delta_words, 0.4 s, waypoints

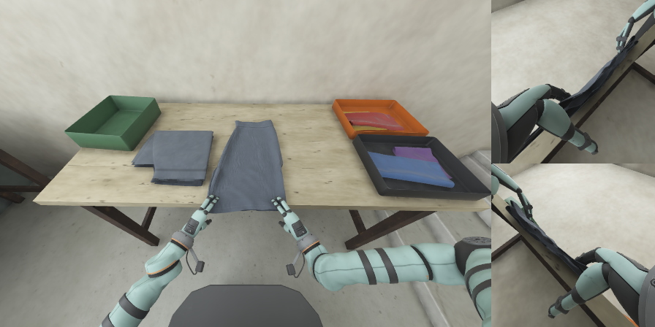R 111 540 230, -34 64 69, -28 -77 58, 80, tips 12 -7 104, 18 85 105, 3 85 105. L -114 540 237, 33 64 69, -28 76 -58, 80, tips 13 7 104, 18 -85 105, 4 -86 106. Base. Head 0 40. Camera 1317, 0 77 64, 100 0 0

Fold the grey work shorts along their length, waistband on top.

R left 1 up 11 away 3 tipaway 0 close 3t500500500i500497500m500497500 L up 11 away 1 tipaway 0 close 2t500500500i500502500m500503500 B500500500
